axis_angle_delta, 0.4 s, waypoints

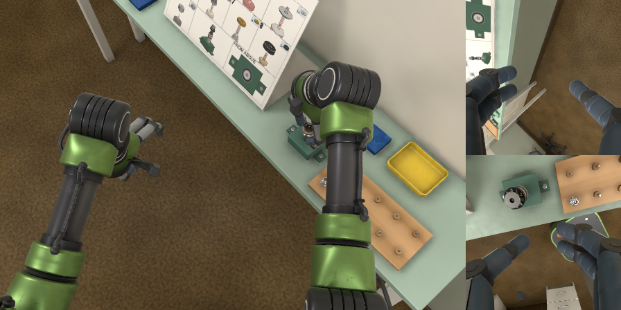R 577 28 1046, 0 -1 -100, -50 -87 1, 30, tips 0 -24 145, 12 23 146, -12 23 146. L 397 300 1044, 56 7 -82, -83 10 -56, 60, tips 0 39 146, 12 -38 146, -12 -38 146. Base. Camera 124 -102 1867, 36 26 -89, 48 -88 -6

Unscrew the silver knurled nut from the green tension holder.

right position: -0.3 0.0 0.2; rotation: 0.16 -0.98 0.07 0.1; gripper: 3.0; thumb: 0.0 0.0 0.0; index: 0.0 0.0 0.0; middle: 0.0 0.0 0.0
left position: -0.3 0.0 0.1; rotation: 0.15 -0.99 0.06 0.1; gripper: 6.0; thumb: 0.0 0.1 0.0; index: 0.0 -0.1 0.0; middle: 0.0 -0.1 0.0
base: 5.2 1.6 0.0
